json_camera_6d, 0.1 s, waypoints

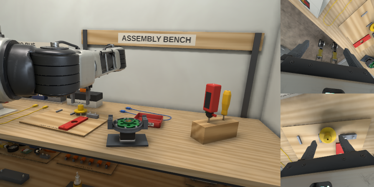R -303 41 905, -5 97 22, 98 9 -18, 70. L -586 -139 672, -5 98 22, 97 -1 26, 110. Base. Camera 1176, 5 -98 -22
{"right": {"position": [-0.303, 0.041, 0.905], "rotation": [0.197, -0.205, 0.959, 0.979, 0.093, -0.181], "gripper": 0.070}, "left": {"position": [-0.586, -0.139, 0.672], "rotation": [-0.251, -0.221, 0.942, 0.967, -0.010, 0.255], "gripper": 0.110}, "base": [0.000, 0.000, 0.000]}

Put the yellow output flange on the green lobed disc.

{"right": {"position": [-0.303, 0.059, 0.909], "rotation": [0.196, -0.203, 0.959, 0.979, 0.089, -0.182], "gripper": 0.044}, "left": {"position": [-0.586, -0.138, 0.672], "rotation": [-0.251, -0.221, 0.942, 0.967, -0.010, 0.255], "gripper": 0.110}, "base": [0.000, 0.000, 0.000]}
